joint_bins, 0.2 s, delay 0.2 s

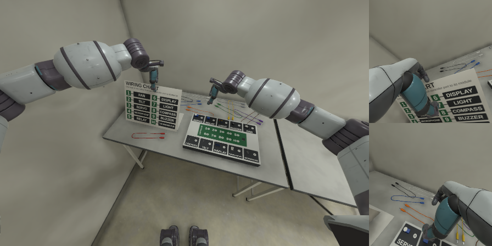R joints 70 47 -67 99 43 -60 73, 783 -169 203, 5 32 -94, 98 -21 -2, 38, tips 22 15 150, 24 92 137, 9 55 93. L joints 93 46 -84 100 53 -70 59, 782 175 307, 0 0 -100, -100 0 0, 39, tips 22 -15 150, 23 -95 141, 8 -54 93. Torso joints 546. Base. Head 0 51. Camera 134 0 740, 63 0 -78, 0 -100 0

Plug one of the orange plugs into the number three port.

120 113 132 108 113 146 146 39 129 133 128 129 127 127 128 128 128 128 128 128 128 128 128 128 42 128 123 127 128 131 128 128 128 128 128 128 128 128 128 128
